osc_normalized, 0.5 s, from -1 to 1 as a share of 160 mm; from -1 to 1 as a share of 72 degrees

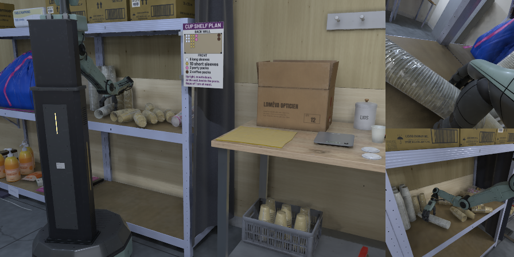R 718 51 868, 0 17 -99, -1 99 17, 86, tips 19 3 149, 28 108 150, 5 109 150, -16 109 146. Base. Camera -1814 -900 1326, 97 11 -23, 11 -99 -1

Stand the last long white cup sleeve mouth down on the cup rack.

[0.000, 0.000, 0.000, 0.000, 0.000, 0.000, -0.30, -0.001, 0.039, 0.000, -0.003, -0.037, 0.000, 0.000, -0.050, 0.000, 0.000, -0.039, 0.000, 0.000, 0.000, 0.000]
